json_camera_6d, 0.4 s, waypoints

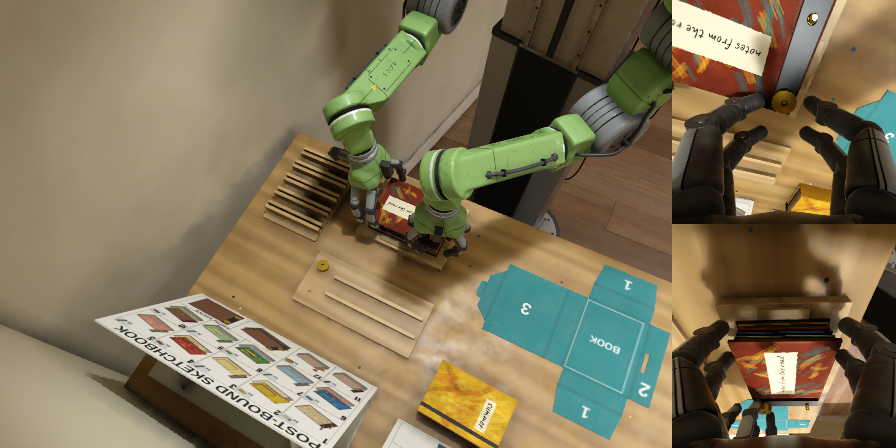R 98 -55 1103, 30 53 79, 48 -80 35, 107, tips 18 -62 147, 18 61 146, -18 64 146, -18 -63 146. L 198 36 1023, 10 45 89, 97 14 -18, 38, tips 18 27 147, 18 -27 147, -18 -25 147, -18 25 147. Base. Camera 1014, -9 -45 -89
{"right": {"position": [0.098, -0.055, 1.103], "rotation": [-0.823, -0.274, 0.497, 0.481, -0.802, 0.355], "gripper": 0.107, "thumb": [0.018, -0.062, 0.147], "index": [0.018, 0.061, 0.146], "middle": [-0.018, 0.064, 0.146], "ring": [-0.018, -0.063, 0.146]}, "left": {"position": [0.198, 0.036, 1.023], "rotation": [0.204, -0.882, 0.425, 0.974, 0.140, -0.177], "gripper": 0.038, "thumb": [0.018, 0.027, 0.147], "index": [0.018, -0.027, 0.147], "middle": [-0.018, -0.025, 0.147], "ring": [-0.018, 0.025, 0.147]}, "base": [0.000, 0.000, 0.000]}

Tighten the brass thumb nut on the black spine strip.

{"right": {"position": [0.098, -0.055, 1.104], "rotation": [-0.824, -0.274, 0.496, 0.481, -0.801, 0.355], "gripper": 0.107, "thumb": [0.018, -0.061, 0.146], "index": [0.018, 0.061, 0.146], "middle": [-0.018, 0.061, 0.146], "ring": [-0.018, -0.061, 0.147]}, "left": {"position": [0.199, 0.039, 1.026], "rotation": [0.159, -0.889, 0.430, 0.982, 0.099, -0.159], "gripper": 0.035, "thumb": [0.018, 0.025, 0.147], "index": [0.018, -0.025, 0.147], "middle": [-0.018, -0.025, 0.146], "ring": [-0.018, 0.025, 0.147]}, "base": [0.000, 0.000, 0.000]}
